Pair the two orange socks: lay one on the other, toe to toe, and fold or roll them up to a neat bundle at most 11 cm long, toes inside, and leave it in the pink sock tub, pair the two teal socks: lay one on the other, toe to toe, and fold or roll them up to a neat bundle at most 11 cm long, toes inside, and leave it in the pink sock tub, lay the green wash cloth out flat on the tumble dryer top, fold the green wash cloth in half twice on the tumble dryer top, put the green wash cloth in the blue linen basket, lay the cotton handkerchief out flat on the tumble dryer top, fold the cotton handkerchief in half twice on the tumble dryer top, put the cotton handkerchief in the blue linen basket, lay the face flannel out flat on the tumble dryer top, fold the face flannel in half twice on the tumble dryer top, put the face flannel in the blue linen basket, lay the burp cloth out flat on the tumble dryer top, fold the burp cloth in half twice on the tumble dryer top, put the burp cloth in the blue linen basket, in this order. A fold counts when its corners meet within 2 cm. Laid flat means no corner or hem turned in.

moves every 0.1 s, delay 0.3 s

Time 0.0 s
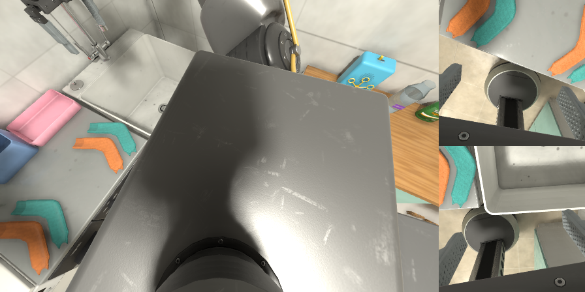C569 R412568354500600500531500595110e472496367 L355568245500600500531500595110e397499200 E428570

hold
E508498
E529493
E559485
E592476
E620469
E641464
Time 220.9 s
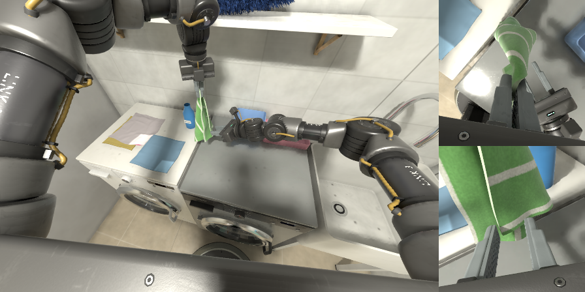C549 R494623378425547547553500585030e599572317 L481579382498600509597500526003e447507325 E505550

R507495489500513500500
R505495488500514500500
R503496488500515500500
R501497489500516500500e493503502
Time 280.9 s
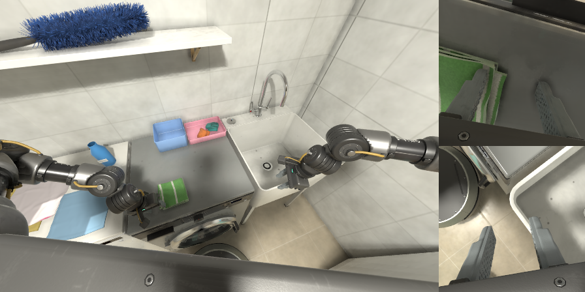C549 R565645322473595513508489599040e638561292 L431673303514598516407519467056e364573299 E505550

L501489509501500499500
L502492514501500497500
L502496516
L502497516500500498505
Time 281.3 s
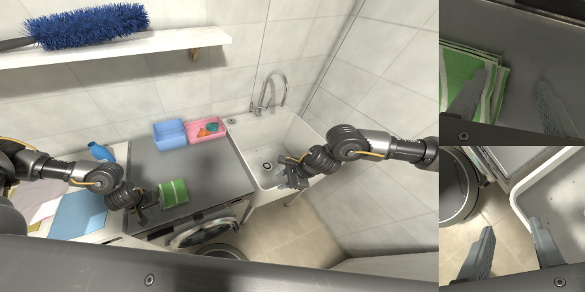C549 R565645322473595513508489599040e638561292 L431669305515598516407519467056e364571299 E505550

L502497517501500498500
L502498515
L501499511500500499497
L501499507
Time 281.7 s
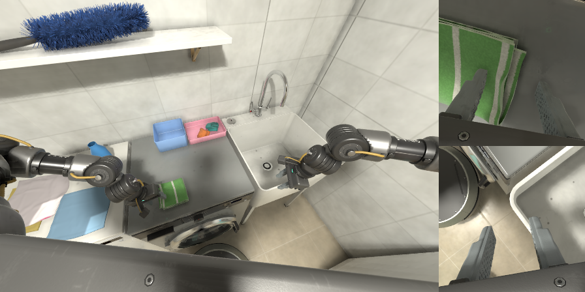C549 R565645322473595513508489599040e638561292 L432667311518597517408523467059e364569299 E505550

hold
L500500501
L500500501
hold
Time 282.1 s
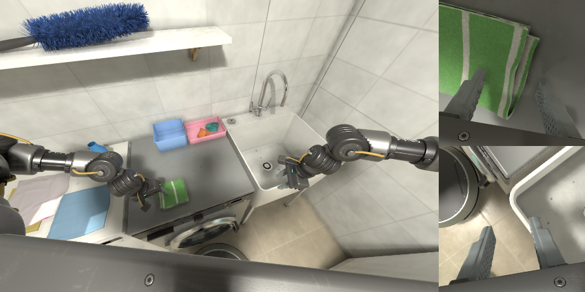C549 R565645322473595513508489599040e638561292 L432667315519597517409524467058e364568299 E505550

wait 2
L501501500
L502502500501500499504
L504504501
L504506502501500498507
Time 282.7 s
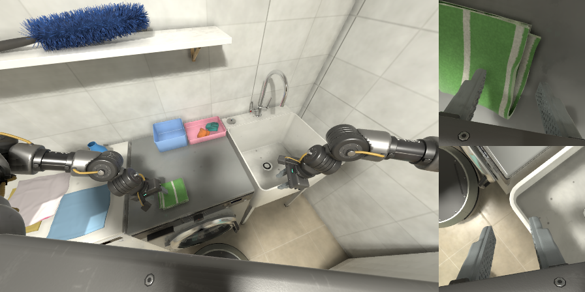C549 R565645322473595513508489599040e638561292 L432667316519597517409524467058e364568300 E505550

L504507502
L502508501501500498500
L501509500e501503500
L500509500e502503501
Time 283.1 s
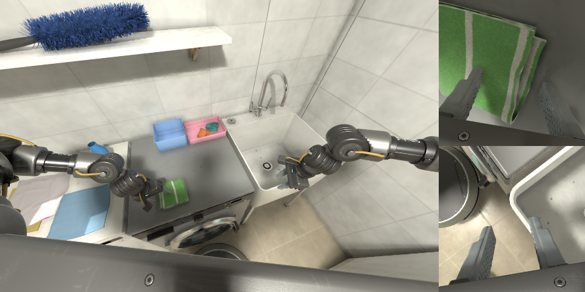C549 R565645322473595513508489599040e638561292 L434669316521596519409526468065e364569300 E505550

L500506501
L500504500
hold
hold
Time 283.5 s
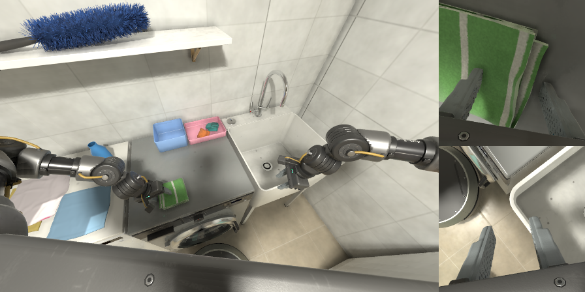C549 R565645322473595513508489599040e638562292 L434673317522596519409528468065e365571300 E505550

L501502500500500500495
hold
L502502500
L503502501500500499495
L504502501
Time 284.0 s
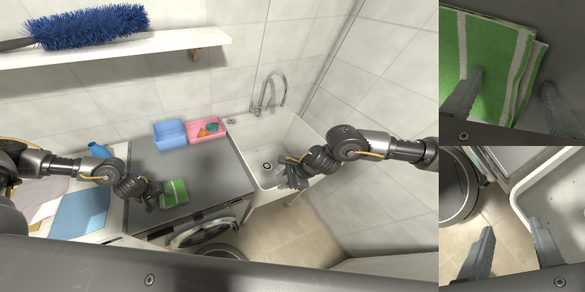C549 R565645322473595513508489599040e638562292 L434673317522596519409527468065e365572300 E505550

L504501501500500499495
L505502501
L503502501500500500495
L504502501
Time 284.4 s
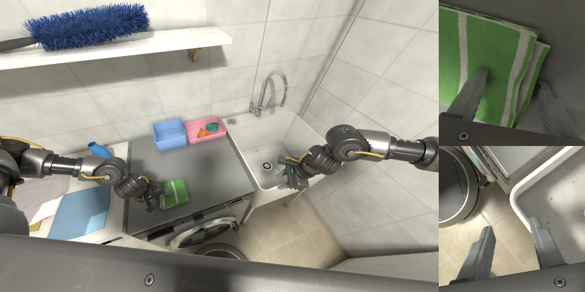C549 R565645322473595513508489599040e638562292 L434674317522596519409527468056e365572300 E505550

L503501501500500500495
L504502501500500499500
L503501501500500499495
L504501501
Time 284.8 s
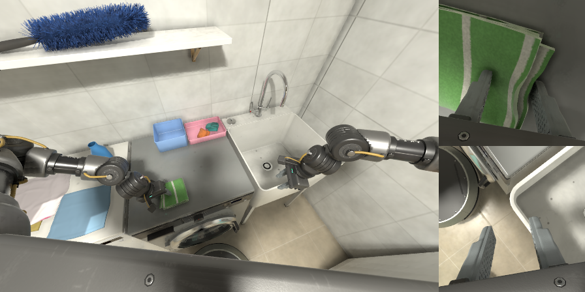C549 R565645322473595513508489599040e638562292 L436674317522596519409527468046e367573302 E505550

L503501501500500500497
hold
L501500500
L500500500
